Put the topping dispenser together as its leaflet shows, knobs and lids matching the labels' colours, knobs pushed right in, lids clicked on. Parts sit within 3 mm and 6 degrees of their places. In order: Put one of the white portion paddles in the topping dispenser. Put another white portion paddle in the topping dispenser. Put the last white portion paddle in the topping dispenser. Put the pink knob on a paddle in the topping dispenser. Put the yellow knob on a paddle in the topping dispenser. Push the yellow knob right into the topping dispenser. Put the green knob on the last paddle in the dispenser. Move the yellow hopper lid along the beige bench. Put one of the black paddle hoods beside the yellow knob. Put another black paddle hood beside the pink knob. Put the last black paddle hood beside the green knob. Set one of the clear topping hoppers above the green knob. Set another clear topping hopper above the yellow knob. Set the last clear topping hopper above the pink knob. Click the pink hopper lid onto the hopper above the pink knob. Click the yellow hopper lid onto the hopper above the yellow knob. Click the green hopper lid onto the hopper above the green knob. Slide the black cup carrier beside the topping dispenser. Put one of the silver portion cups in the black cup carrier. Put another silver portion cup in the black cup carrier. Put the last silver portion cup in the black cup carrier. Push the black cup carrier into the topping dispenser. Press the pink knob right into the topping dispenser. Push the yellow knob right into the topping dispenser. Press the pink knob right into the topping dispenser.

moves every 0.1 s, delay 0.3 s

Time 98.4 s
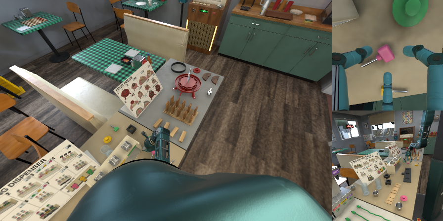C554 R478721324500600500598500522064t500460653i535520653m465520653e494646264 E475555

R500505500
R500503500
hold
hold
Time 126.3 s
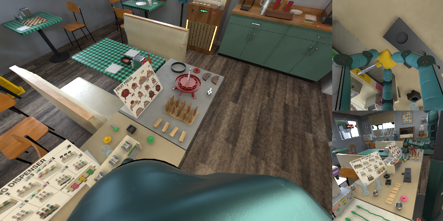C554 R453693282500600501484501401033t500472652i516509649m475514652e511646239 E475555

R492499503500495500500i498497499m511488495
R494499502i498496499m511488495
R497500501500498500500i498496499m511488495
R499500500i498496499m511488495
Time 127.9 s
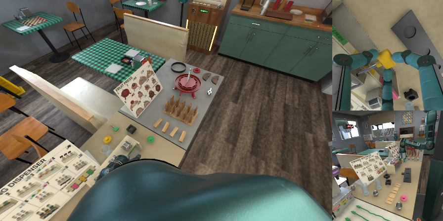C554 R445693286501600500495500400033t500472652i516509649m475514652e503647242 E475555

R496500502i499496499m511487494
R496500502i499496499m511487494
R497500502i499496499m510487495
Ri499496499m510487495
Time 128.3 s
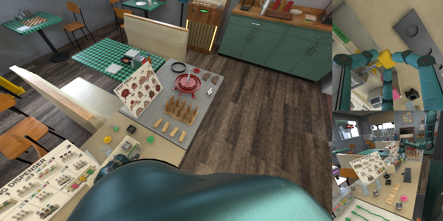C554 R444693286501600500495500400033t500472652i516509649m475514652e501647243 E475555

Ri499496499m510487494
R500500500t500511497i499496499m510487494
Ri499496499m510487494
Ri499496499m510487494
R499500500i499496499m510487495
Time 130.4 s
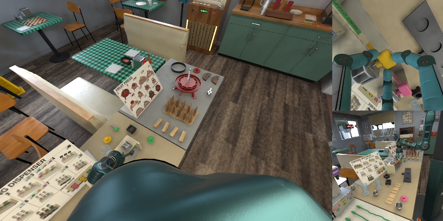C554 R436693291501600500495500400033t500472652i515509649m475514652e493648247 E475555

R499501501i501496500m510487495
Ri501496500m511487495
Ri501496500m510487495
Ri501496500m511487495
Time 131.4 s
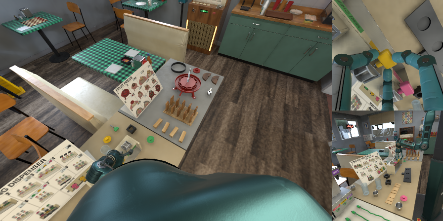C554 R435693292501600500495500400033t500472652i516509648m475514652e491648247 E475555

R497501501t499511496i501496500m511487494
R497501502t499511496i501496500m511487495
R496501502t499511496i501496500m510488495
R496501502t499511496i501496500m511488495
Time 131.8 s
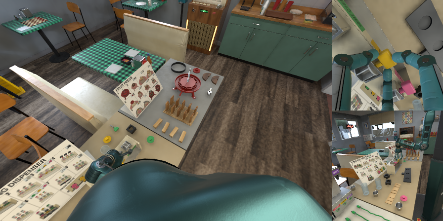C554 R434693292501600500495500400033t500472652i516509649m475514652e490648248 E475555

Rt499511496i501495500m511488495
Rt499511496i501495500m511488495
Rt499511496i501495499m511488494
Rt499511496i501495499m511488494
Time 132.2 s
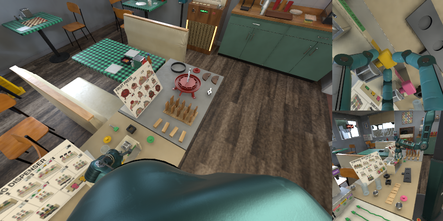C554 R433693293502600500495500400033t500472652i516509649m475514652e489647248 E475555

Rt499511496i501495499m511488494
Rt499511496i501495500m511488495
R498501501t499511496i501495500m510488495
R499501501t499511496i501495500m510488495
R500501500t499511496i501495500m511488495
R501501499t499511496i501495500m511488495
R501501499t499511496i501495500m511488495
R501501499t499511496i501495500m511488495
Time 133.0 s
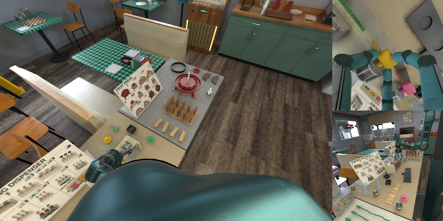C554 R434693293501600500495500400033t500472652i516509649m475514652e490648248 E475555

Rt499511496i501495500m511488495
R501501499t499511496i502495500m511488494
Rt499511496i502495500m511487494
Ri498499500m510488495
Rt500505499i499499500m505494498
Rt500501500i500500499m500500501
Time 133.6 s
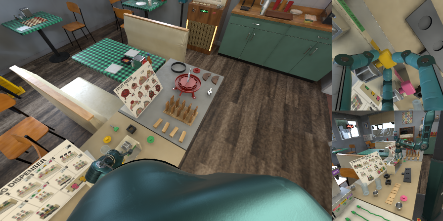C554 R434693292501600500495500400031t500474652i516509649m477513651e491648247 E475555

Rt500499500i501501500m499501500
Rt500499500i502501500m499501500
Rt500498499i503502500m498501499
Rt500497500m498501500
R500500500t500494500i509505502m495503500
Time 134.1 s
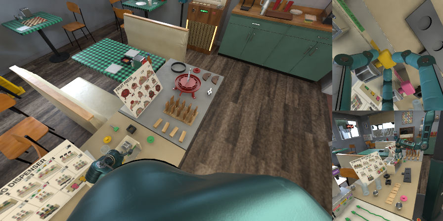C554 R434693292501600500495500400034t500472652i516509649m475514652e491648248 E475555

Ri510506503
Rt500497500i509505503m497502500
Ri506503502
hold
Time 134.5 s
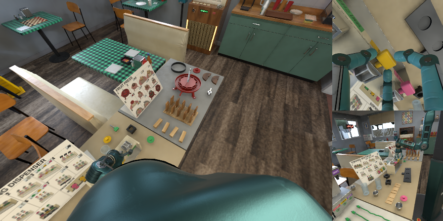C554 R434693292501600500495500400043t500468652i521512650m472516652e491648247 E475555

hold
Ri501501500
R501499499
R502499499
R503499499
R502500499
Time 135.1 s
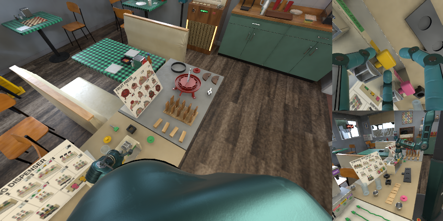C554 R434693292501600500495500400051t500466652i529517652m470517652e491648247 E475555

hold
hold
hold
Rt500504500i496498500m503498500
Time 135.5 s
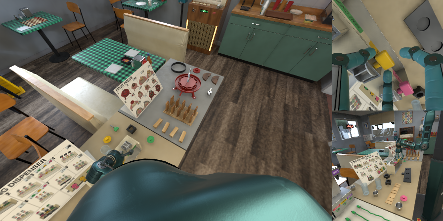C554 R435692291501600500495500400051t500466652i529517652m470517652e492648247 E475555

hold
Rt500504500
Rt500504500i496498500m503498500
Rt500504500m503498500
Rt500499500i500500501m499500500
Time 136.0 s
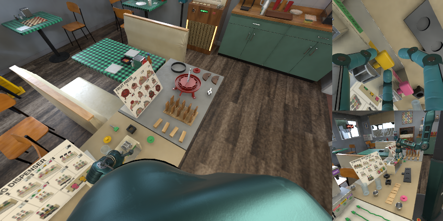C554 R435693291501600500495500400045t500469652i526515652m473516652e492648247 E475555

Rt500503499i496498499m505497499
Rt500507497i491495496m510494496
Rt500511496i487493494m514492494
hold
Rt500511496i494496497m513493495
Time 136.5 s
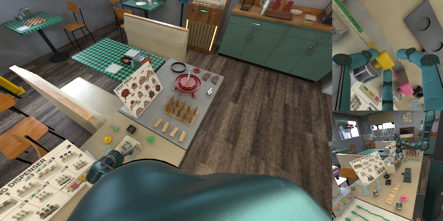C554 R435693291501600500495500400043t500470652i524514653m473516652e492648247 E475555

hold
Ri499499500
hold
hold
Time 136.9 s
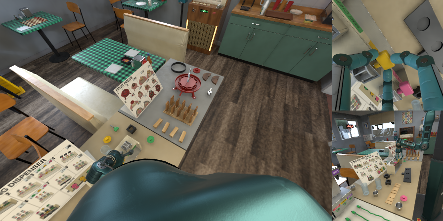C554 R435693291501600500495500400031t500472652i513507647m475514651e492648247 E475555

R499500501
hold
R499500501
R498500501
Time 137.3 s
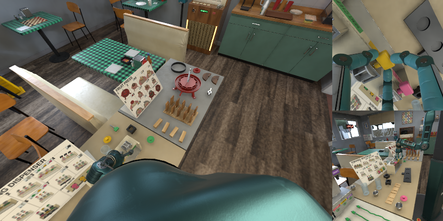C554 R435693291501600500495500400031t500472652i513507648m475514651e492648247 E475555

R498500501
R498500501
R497500501
R497500502t500511497i498498499m512492496
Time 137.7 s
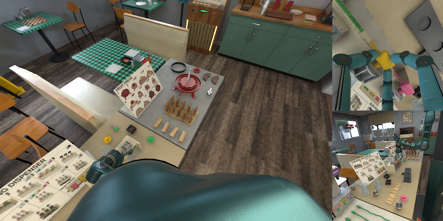C554 R435693292501600500495500400031t500472652i513507648m475514651e492648247 E475555

R496500502
R496500502
hold
hold
R497500502
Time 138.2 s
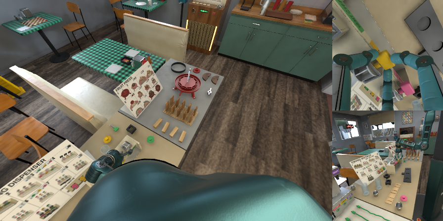C554 R434693292502600499495500400031t500472652i513507648m475514652e490648248 E475555

hold
R498500501
R499500500
R500500500t500510496i499498499m511492495
R501500499i499498499m511492495
Ri499498499m511492495
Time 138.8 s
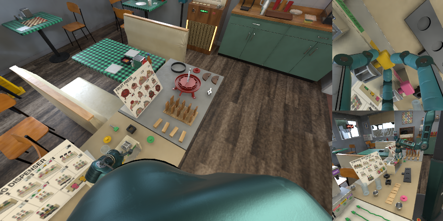C554 R434692292501600500495500400031t500472652i513507648m475514652e491648248 E475555

R502500499i499498499m512492495
Rt500511496i499498499m512491495
Ri499498499m512491495
Ri499498499m512491495
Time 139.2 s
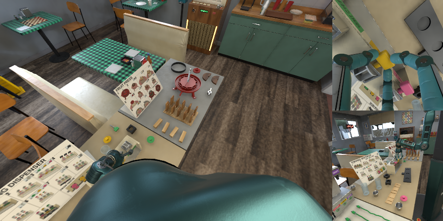C554 R435692292501600500495500400031t500472652i513507648m475514652e492648247 E475555

Ri499498499m512491495
Ri499498499m512491495
R501500499i499498499m512491495
Ri499498499m512491494
R502500499i499498500m512491495
Ri499498500m512491495
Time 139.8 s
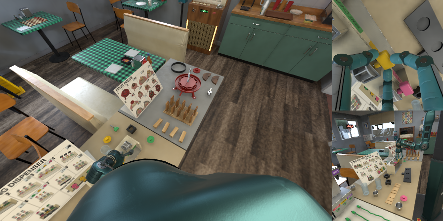C554 R435693291501600500495500400031t500472652i512507647m475514652e492648247 E475555

Ri499498500m512491495
Ri499498499m512491495
Ri499498499m512491495
Rt500510497i500498499m511491495
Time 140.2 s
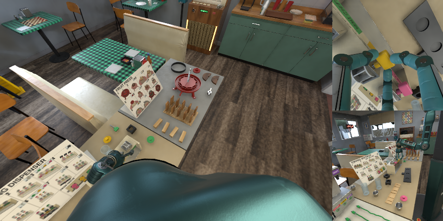C554 R436693291501600500495500400031t500472652i512507648m475514652e493648247 E475555

Ri500498499m511491495
R501500500i500498499m511491495
R502500499i500498499m511491495
R504500498i500498499m511491495
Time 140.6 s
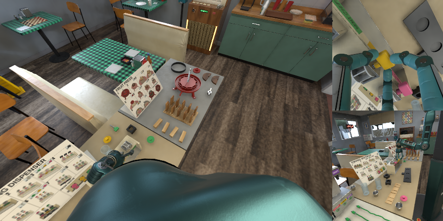C554 R436693291501600500495500400031t500472652i512507648m475514652e493648247 E475555

R506500496500500499500i501498500m510491495
R508500495i501498500m510491495
R507500496i501498500m510490495
R505500498499500500500i500498500m510490495
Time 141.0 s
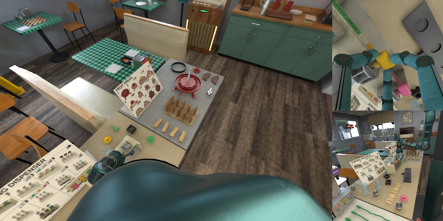C554 R438693290502600500495500400031t500472652i512507647m475514652e494648246 E475555

Rt500510496i500498500m510490495
R501501499i500498500m510490495
Ri500498500m510490495
R500500500i500498500m511490495
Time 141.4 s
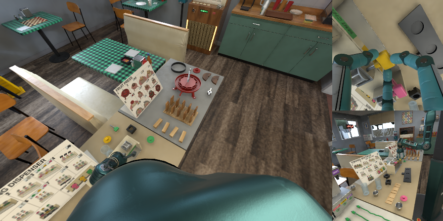C554 R440693289502600499495499400031t500472652i512507647m475514652e496648245 E475555

Rt500511496i500498499m511489495
R499499501i500498499m511489495
R497499502i500498499m511489495
R495500503i500498500m511489495
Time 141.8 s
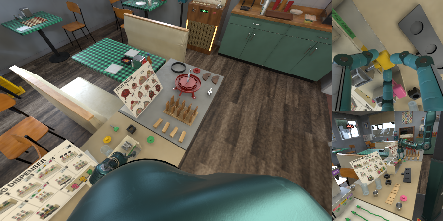C554 R440693289502600499495499400031t500472652i512507648m475514652e496648245 E475555

R494500503i500498500m511489495
R494500503i500498500m511489495
R495500503i500498500m511489495
R496500503i500498500m511489495
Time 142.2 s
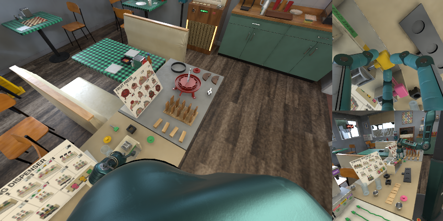C554 R438693290502600499495499400031t500472652i512507647m475514652e495648246 E475555

R496500502i500498500m511489495
Ri500498499m511489495
Rt500510496i500498499m511489495
Ri501498500m510489495
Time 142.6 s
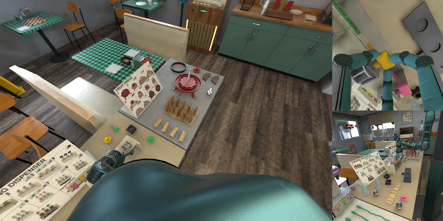C554 R436693291502600499495499400031t500472652i512507648m475514652e493648247 E475555

Ri501498500m511489495
Ri500498500m511489495
R499500501i500498500m511489495
Ri500498500m511489495
R498500501i500498500m511489495
R497500501i500498500m511489495
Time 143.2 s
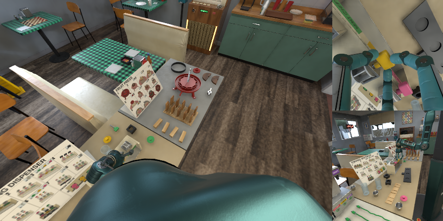C554 R436693291502600499495499400031t500472652i512507647m475514652e492648247 E475555

R497501502i500498500m511489495
R497501502i501498500m511489495
Ri501498500m511489495
R497500502i500498500m511489495
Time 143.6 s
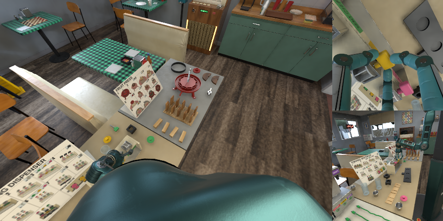C554 R435693292502600499495499400031t500472652i512507648m475514652e491647248 E475555

R496500502i500498500m511489495
R496500502i500498500m511489495
Ri500498500m511489495
R497501502t500511497i498497499m510489496
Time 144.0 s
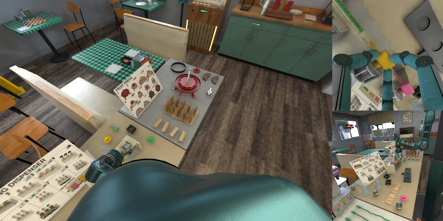C554 R434693292502600499495499400031t500472652i512507648m475514652e490647248 E475555

Rt500509497i499497499m509490496
R497500502i499498499m508491496
Rt500507498i501499500m507492497
Rt500506499i503500501m505493498
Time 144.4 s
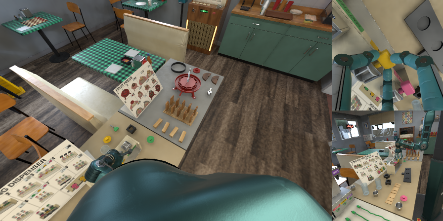C554 R434693292503600499495499400028t500474651i513507648m477513651e490647248 E475555

Rt500504499i504500501m504495498
R496501503i504500502m503495499
Rt500503499i504500502m502497499
R495500503t500502499i505503502m502497499
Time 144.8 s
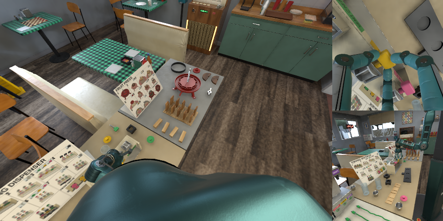C554 R434693292502600499495499400029t500474652i514508648m477513652e490647248 E475555

R494500503i503502501m502498499
Ri503502501m502498499
R498501501t500504499i497498499m504497499
Rt500506499i492495497m506495498
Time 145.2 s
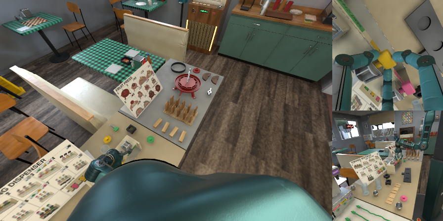C554 R433693293502600499495499400033t500473652i517510650m476514652e489647249 E475555

Rt500506498i491495496m507495497
Rt500506498m507495498
Rt500504499i496498499m504497499
Rt500502500i499499500m502499500
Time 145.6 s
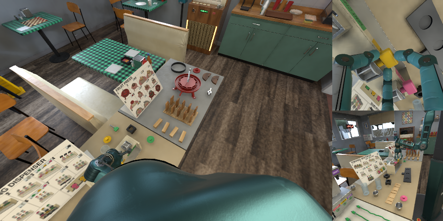C554 R433693293502600499495499400033t500474652i519511651m477513652e489647249 E475555

Rt500501500i500499500m501500500
R500500501
R501500500t500501500i501500500m500501500
R502501499t501500500
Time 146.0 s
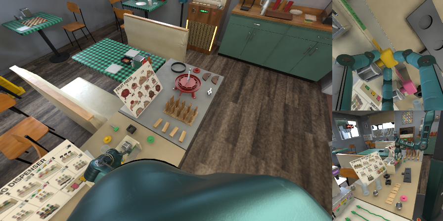C554 R433693293502600499495499400031t500476652i519511651m478513652e489647249 E475555

R502501499i501500501m500501500
R503500498i501501501
R503500498
R503500498
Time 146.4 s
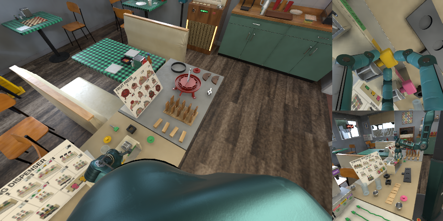C554 R434693292502600499495499400033t500474652i519511651m477513652e490647248 E475555

R503500498m501499500
hold
hold
hold
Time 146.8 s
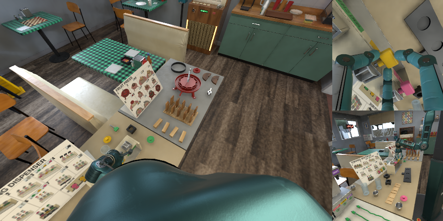C554 R435693292502600499495499400034t500475652i520512652m477513652e491648248 E475555

Ri501501500m500500499
Rt500496500i504502500m497502500
Rt500493500i508505500m494503500
Rt500492500i508505500m493504500
Rm495503500
Rt500497500
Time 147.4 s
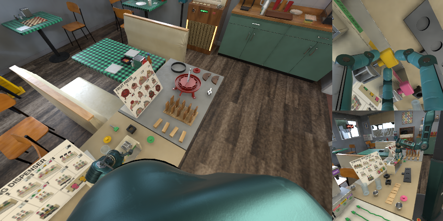C554 R435693292502600499495499400035t500474652i521512652m477513652e491648247 E475555

hold
hold
hold
hold
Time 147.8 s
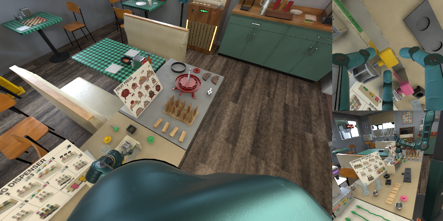C554 R435693292502600499495499400052t500466652i529517652m470517652e491648247 E475555

R505500497
R511499495
R516499492
R519499490
R517499491
R512498493501500500500
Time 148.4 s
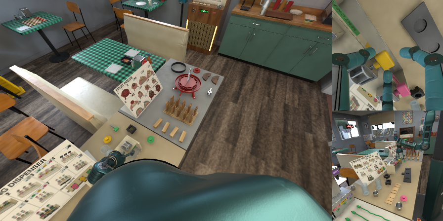C554 R438692290502600499495499400052t500466652i529517652m470517652e494648246 E475555

R506499496
hold
hold
hold
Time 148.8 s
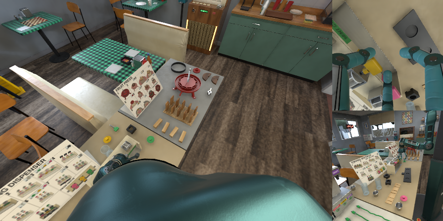C554 R444692287502600500495500400052t500466652i529517652m470517652e501647243 E475555

Rt500503500i498499500m502499500
Rt500505500i496498500m504498500
Rt500505500
Rt500505500i496498500m504498500
